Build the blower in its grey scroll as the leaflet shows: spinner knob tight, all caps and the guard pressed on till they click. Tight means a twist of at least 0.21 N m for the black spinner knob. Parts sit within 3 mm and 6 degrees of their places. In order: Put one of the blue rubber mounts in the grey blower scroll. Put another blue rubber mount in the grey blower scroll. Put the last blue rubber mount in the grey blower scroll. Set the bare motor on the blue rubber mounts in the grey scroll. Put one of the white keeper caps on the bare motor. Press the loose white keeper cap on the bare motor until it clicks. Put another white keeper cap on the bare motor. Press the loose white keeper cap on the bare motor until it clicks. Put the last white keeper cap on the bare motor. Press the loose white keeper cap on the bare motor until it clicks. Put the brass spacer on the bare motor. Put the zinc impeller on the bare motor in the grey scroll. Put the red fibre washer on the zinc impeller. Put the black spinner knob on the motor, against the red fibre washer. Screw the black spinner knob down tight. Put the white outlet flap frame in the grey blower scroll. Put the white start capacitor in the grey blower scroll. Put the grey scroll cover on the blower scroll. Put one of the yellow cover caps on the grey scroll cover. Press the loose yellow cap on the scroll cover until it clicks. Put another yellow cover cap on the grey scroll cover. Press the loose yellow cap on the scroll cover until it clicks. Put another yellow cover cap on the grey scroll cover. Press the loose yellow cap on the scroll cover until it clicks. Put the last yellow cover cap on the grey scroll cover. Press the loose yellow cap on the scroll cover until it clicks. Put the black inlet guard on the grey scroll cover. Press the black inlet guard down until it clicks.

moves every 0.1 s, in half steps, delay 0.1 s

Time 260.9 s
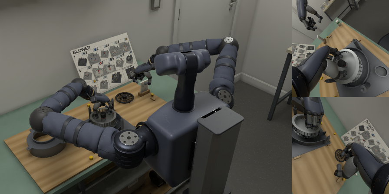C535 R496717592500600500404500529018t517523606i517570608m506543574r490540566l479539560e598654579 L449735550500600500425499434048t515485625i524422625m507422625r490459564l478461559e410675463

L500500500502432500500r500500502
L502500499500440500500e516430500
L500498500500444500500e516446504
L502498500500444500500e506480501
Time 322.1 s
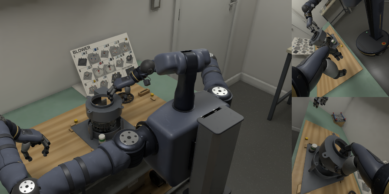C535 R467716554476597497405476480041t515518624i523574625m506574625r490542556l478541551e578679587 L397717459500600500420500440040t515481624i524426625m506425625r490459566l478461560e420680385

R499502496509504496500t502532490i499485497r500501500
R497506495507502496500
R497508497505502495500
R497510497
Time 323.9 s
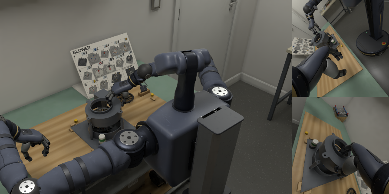C535 R466721553481598505404482480041t515519624i523574625m507575626r490543556l478541551e573679587 L397717459500600500420500440040t515481624i524426625m506425625r490459566l478461560e420680385

R503500503
R503498503
R504498501
hold
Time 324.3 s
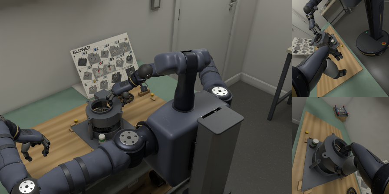C535 R467722553481598505404482480041t515519624i523574625m507575626r490543556l478541551e573679587 L397717459500600500420500440040t515481624i524426625m506425625r490459566l478461560e420680385

R502500500
R500502500
R500506500
R502506500500500502500
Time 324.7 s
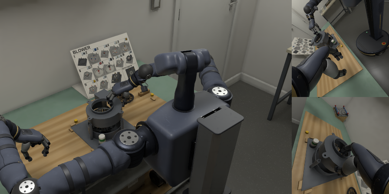C535 R467722553481598505404482480041t514519624i523574625m507575626r490543556l478541551e574679587 L397717459500600500420500440040t515481624i524426625m506425625r490459566l478461560e420680385

R501508502497500503500
R501508502497500505500e510504500
R504508501497500505500
R504506501497500505500
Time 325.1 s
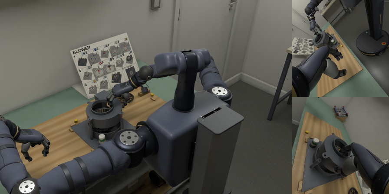C535 R467724554479598503404480481041t514519624i523574625m507575626r490543556l478541551e575680587 L397716459500600500420500440040t515481624i524426625m506425625r490459566l478461560e420680385

R504510501495500505500
R501510502
R501510502497500503500
R500510500
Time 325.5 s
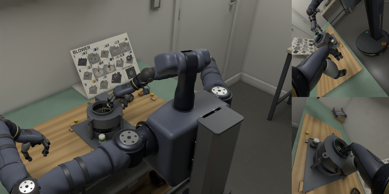C535 R468726554476597501405477481041t514519624i523574625m507575626r490543556l478541551e577682587 L397717459500600500420500440040t515481624i524426625m506425625r490459566l478461560e420680385

R500510500
R502510500
R502508500
hold
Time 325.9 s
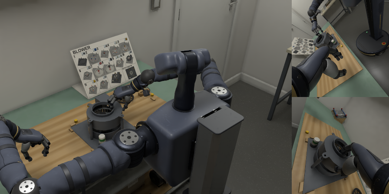C535 R467729554475597500405476481041t514519624i523574625m507575626r490543556l478541551e577684587 L397717459500600500420500440040t515481624i524426625m506425625r490459566l478461560e420680385

Rt504531491i499485497
hold
hold
R500500500
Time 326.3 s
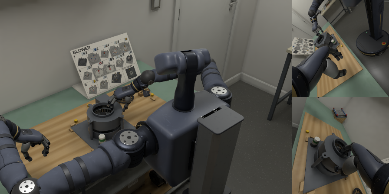C535 R468729554476597500405476481041t515519624i524574625m507575626r490543556l478541551e577684587 L397717459500600500420500440040t515481624i524426625m506425625r490459566l478461560e420680385

R500504500500502500500
R500510500
R500510498
R500510500
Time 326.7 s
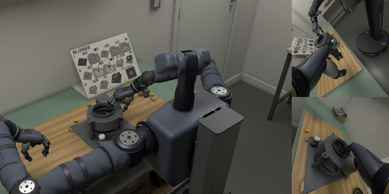C535 R468731554476597500404476482041t515519624i524574625m507574626r490543556l478541551e577685587 L397717459500600500420500440040t515481624i524426625m506425625r490459566l478461560e420680385

R500510500
R500512500
R500510500
R500506500
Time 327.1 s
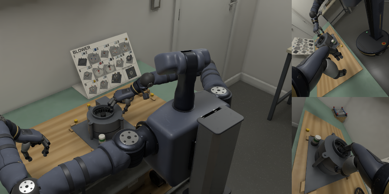C535 R467733554476597500405476482041t515519624i524574625m507575626r490543556l478541551e577687587 L397717459500600500420500440040t515481624i524426625m506425625r490459566l478461560e420680385

R500502500
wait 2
Rt501516497i500493499m499491498
Rt500501500i500499500m500499500
R500498500t500499500i500501500m500501500
R500494500t500498500i500503500m500503500
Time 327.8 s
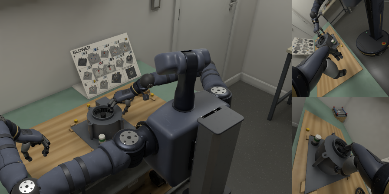C535 R467734554476597500405476482043t515517624i524575625m507575626r490543556l478541551e577687587 L397717459500600500420500440040t515481624i524426625m506425625r490459566l478461560e420680385

R500478500t500497500i500504500m500504500
R496460501t500493500i500507500m500507500r500499502l500499501
R476444504500504498500t500495500i500505500m500505500r500500504l500498505
R451440508500506494500t500498500r500499504e444458500
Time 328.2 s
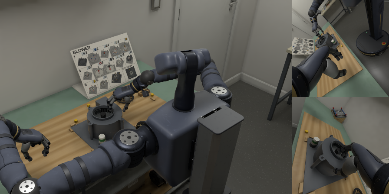C535 R466728554476597500404476483054t515512624i524581626m507581626r490542557l478541551e577685587 L398716459500600500420500440040t515481624i524426625m506425625r490459566l478461560e420680385

R422460514499508489500m500500499e417462494
R405484516499510487500r500497504e398478487
R400496514499510487500r500498504l501500502e390484477
R398496514500512490500r500499505 Le500502502
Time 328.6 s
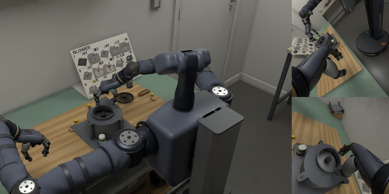C535 R446721558485599500402485490056t515511624i524582625m507582625r490540563l478539556e554677584 L397717459500600500420500440040t515481624i524426625m506425625r490459566l478461560e420681386

R398498514501512488500r500500502
R397496516499512489500r500500502l500500502
R401502518499512489500
R403502519500510490500l500500502
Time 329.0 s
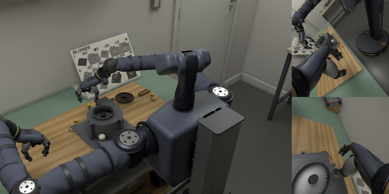C535 R428720560493600500400493498056t515511624i524582625m507582625r490540566l479539558e536675577 L397717459500600500420500440040t515481624i524426625m506425625r490459566l478461560e420680385

R414522516500510490500
R429542511500508492500
R459546508
R486542505
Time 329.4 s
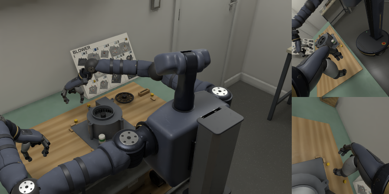C535 R411726563501600499400501503056t515511624i524582625m507582625r490540566l479539560e516678562 L397717459500600500420500440040t515481624i524426625m506425625r490459566l478461560e420680385

R499526506501502502500
hold
hold
hold
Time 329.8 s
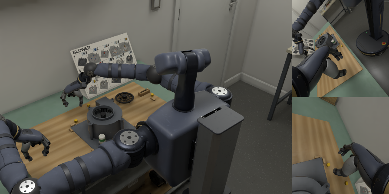C535 R410730564500600500400500504056t515511624i524582625m507582625r490540566l479539560e513682560 L397716459500600500420500440040t515481624i524426625m506425625r490459566l478461560e420680385

Ri499501500m500499500
Rt500495501i498507501m499489497
Rt500486501i495515501m498474482
Rt500480499i494519499m499467464
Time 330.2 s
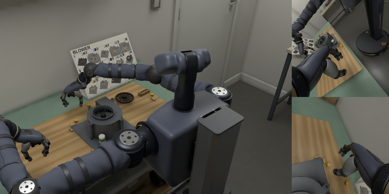C535 R410730564500600500400500504058t515508625i523587626m506575623r490540566l479539560e514682560 L397717459500600500420500440040t515481624i524426625m506425625r490459566l478461560e420680385

Rt500482497i494516497m501474460
Ri496508497m501488472
Rt500495499
Rm500499494
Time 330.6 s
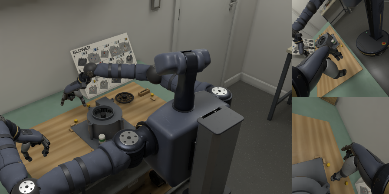C535 R410730564500600500400500504071t515488623i516605624m506544579r490540566l479539560e514682560 L397717459500600500420500440040t515481624i524426625m506425625r490459566l478461560e420680385

Rm500500495
hold
hold
hold
hold
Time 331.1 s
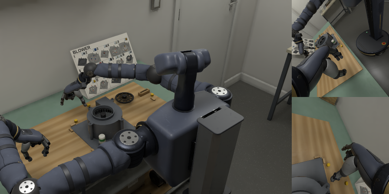C535 R410730564500600500400500504072t515488623i515605623m506544574r490540566l479539560e514682560 L397717459500600500420500440040t515481624i524426625m506425625r490459566l478461560e420680385

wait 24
R502520500t500508502i499493502
R500538500t500516502i499481502
R500550502t500516501
R500550502t500511500i500488500
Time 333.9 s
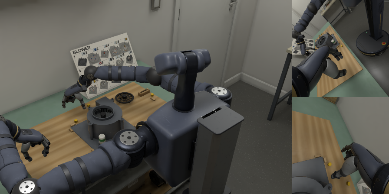C535 R410736564500600500400500504055t515499625i515592626m506544574r490540566l479539560e514684560 L397716459500600500420500440040t515481624i524426625m506425625r490459566l478461560e420680385

R502546500t500509500i500489500
R502538499500500500500t500512500i500488500
R502534500t500512500i500488500
R500534502t500509500i500489500e496512493
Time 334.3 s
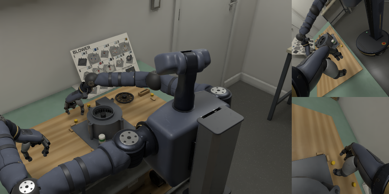C535 R410746564500600500400500504031t515514625i515576626m506544574r490540566l479539560e513691558 L397716459500600500420500440040t515481624i524426625m506425625r490459566l478461560e420680385

R500536500t500508500i500494500
R500536498t500505500i500498500
R500534498t500507498i501490498m500500499r500500499l500500499
R500530500t500503500i500498500m500500501r499500500l501500500
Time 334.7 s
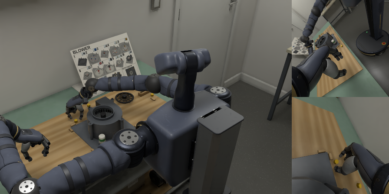C535 R410753564500600500400500504021t515521625i515571626m506543574r490540566l479539560e513693557 L397717459500600500420500440040t515481624i524426625m506425625r490459566l478461560e420680385

R500516500t501508498i501492498m501500500r500500499
R502506500t501518496i502485496m500500497r500500497l500500498
R502500500t500500501i500502500m500501500r500501500l500500501
Rt499495502m500500501r500500501l500500501
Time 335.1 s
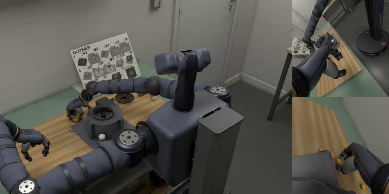C535 R410756564500600500400500504005t516532623i516560624m506543572r490540564l479539558e512695556 L397717459500600500420500440040t515481624i524426625m506425625r490459566l478461560e420680385

Rt500492502i499510502m500500502
Rt500503500i499499501
R500498498t500507500
Ri500494500
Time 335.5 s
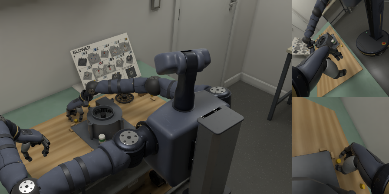C535 R410756564500600500400500504013t515527625i515567626m506544574r490540566l479539560e512695556 L397717459500600500420500440040t515481624i524426625m506425625r490459566l478461560e420680385

R502500499t500502500i500498500
Rt500505498i501494498m500500499r500500499l500500499
Rt501509497i502490497m500500497r500500497l500500497
Rl501500497
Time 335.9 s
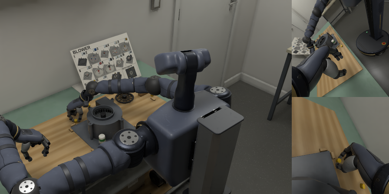C535 R410756563500600500400500504005t515533624i515562625m506544573r490540566l479539559e513695557 L397717459500600500420500440040t515481624i524426625m506425625r490459566l478461560e420680385

Ri501492498m500500497r500500497
Rm500500497r500500497l501501497
R500496500m500500497
R500478500t501508498m500500497r500500497
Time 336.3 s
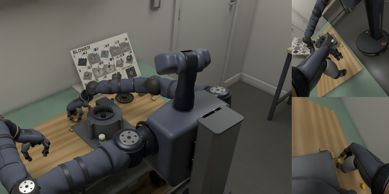C535 R410756563500600500400500504004t515534624i516561625m507544569r490540562l479540556e513695557 L397717459500600500420500440040t515481624i524426625m506425625r490459566l478461560e420680385

R500454500m500500497r500500497l500500498
R504426499
R511410499m500500497r500501497l500500498e516446527
R515416500500496500500
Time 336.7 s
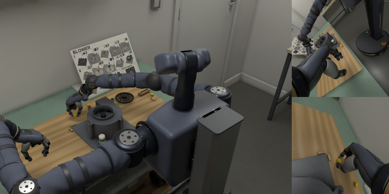C535 R411744563500600500400500504004t515534624i516561625m507544566r490540559l479540553e514691559 L397717459500600500420500440040t515481624i524426625m506425625r490459566l478461560e420680385

R519434497500490500500
R528452497498480500500m500501498r499501499l500501499
R537464499498472500500
R550468498500466500500
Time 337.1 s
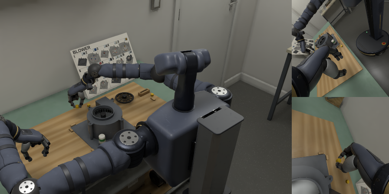C535 R417730563500600500400500491004t515534624i516561625m507545563r490541557l478541552e520683567 L397717459500600500420500440040t515481624i524426625m506425625r490459566l478461560e420680385

R557466496500464500500r500502499l500501499
R557468496499464498500
R550476496499466498500
R532502498500478500500e519502515
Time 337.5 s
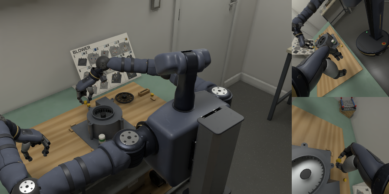C535 R429723562500600500406500465004t515534624i516561625m507545563r490543556l478542551e529682573 L397716459500600500420500440040t515481624i524426625m506425625r490459566l478461560e420680385

R513524499
R504520499
R502508500499500498500
R500500500
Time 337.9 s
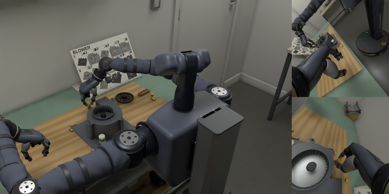C535 R430727562500600500408500462004t515534624i516561625m507545563r490543556l478542551e531683574 L397717459500600500420500440040t515481624i524426625m506425625r490459566l478461560e420680386

hold
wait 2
R502502500
R502506500
R502510500
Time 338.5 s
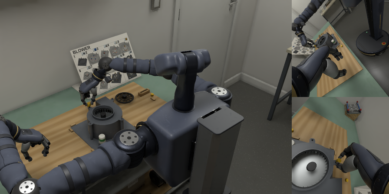C535 R430727562501600500408501462004t515534624i516561625m507545563r490543556l478542551e530684574 L397717459500600500420500440040t515481624i524426625m506425625r490459566l478461560e420680386

R502510500
R502512500
R500512500
R500510502
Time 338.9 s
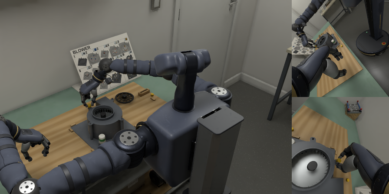C535 R431729562501600500408501462004t515534624i516561625m507545563r490543556l478542551e531685574 L397717459500600500420500440040t515481624i524426625m506425625r490459566l478461560e420680386

R500506502
R500502500
hold
hold
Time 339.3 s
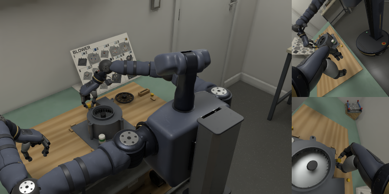C535 R431731562501600500408501462004t515534624i516561625m507545563r490543556l478542551e531686574 L397716459500600500420500440040t515481624i524426625m506425625r490459566l478461560e420680386

Rt501506498i501494498
R500498500t500502499i500498499
Rt500499500i500501500
R500496500t500498500i500502500
R500490498t500497500i500503500
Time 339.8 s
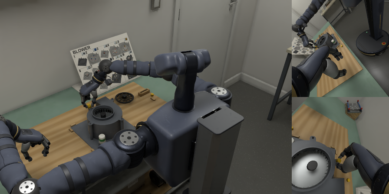C535 R430731562501600500408501462006t515533624i515562625m507545563r490543556l478542551e530686574 L397717459500600500420500440040t515481624i524426625m506425625r490459566l478461560e420680386

R502484499t500497500i500504500
R502484499t500496500i500503500m500500502r500499501l500499501
R500486500m500499505r500498504l500498504
R500490500t500497500m500500506l500499503
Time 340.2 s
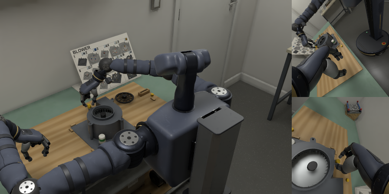C535 R431728562501600500408501462012t515529624i516566625m507545564r490542556l478541551e531684574 L397716459500600500420500440040t515481624i524426625m506425625r490459566l478461560e420680386

Rm500500506r500499507l501499505
Rm500500502r500499505
Rm499500502r500499504l500500503
Rt500503500i499498500m499499504r500500503l500499503
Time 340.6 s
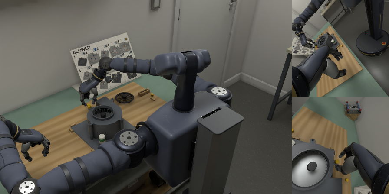C535 R431727561501600500408501462014t515527624i516567625m507544570r490540563l478540556e531684574 L397717459500600500420500440040t515481624i524426625m506425625r490459566l478461560e420680386

R500502502t500504500i499497500
Rm500500503l501499502
R498504500t500503500i500496500
R500504500t500503500i500496500
